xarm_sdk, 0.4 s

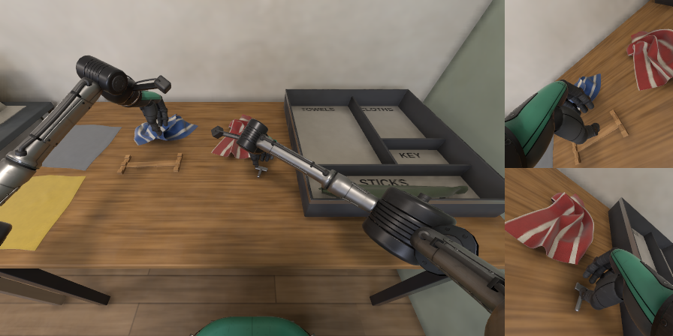R 599 -19 41, 2 -1 -100, 95 -30 2, 17, tips 15 32 124, 21 65 126, 4 62 125, -13 62 122, -28 65 109. L 614 270 172, 0 0 -100, -100 0 0, 28, tips 15 -25 124, 21 -68 125, 4 -69 125, -13 -68 122, -27 -71 109. Base. Head 0 43. Camera 120 0 535, 67 0 -74, 0 -100 0
right.set_servo_cartesian([599.4, -19.4, 41.5, 178.8, 0.2, 72.4])
right.set_gripper_position(150)
right.move_thumb(14.9, 31.7, 123.9)
right.move_index(20.9, 65.2, 126.0)
right.move_middle(3.5, 62.2, 125.0)
right.move_ring(-12.6, 62.3, 121.7)
right.move_little(-28.5, 65.0, 109.5)
left.set_servo_cartesian([614.3, 269.9, 171.6, -180.0, 0.2, -89.9])
left.set_gripper_position(246)
left.move_thumb(14.9, -25.4, 124.4)
left.move_index(20.7, -67.9, 125.0)
left.move_middle(4.0, -68.6, 125.2)
left.move_ring(-12.8, -68.5, 121.9)
left.move_little(-27.2, -70.8, 109.1)
base.move(0.0, 0.0, 0.0)
head.move(-0.1, 42.9)

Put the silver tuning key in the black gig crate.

right.set_servo_cartesian([599.1, -19.3, 28.2, 178.1, 0.2, 74.1])
right.set_gripper_position(243)
right.move_thumb(14.8, 26.0, 124.2)
right.move_index(20.9, 68.0, 125.1)
right.move_middle(4.5, 67.7, 125.5)
right.move_ring(-12.6, 68.6, 121.7)
right.move_little(-27.4, 70.4, 109.5)
left.set_servo_cartesian([614.3, 270.0, 171.8, -180.0, 0.2, -89.9])
left.set_gripper_position(248)
left.move_thumb(15.1, -25.1, 124.0)
left.move_index(20.7, -67.6, 125.1)
left.move_middle(4.0, -68.8, 125.3)
left.move_little(-27.2, -71.0, 109.1)
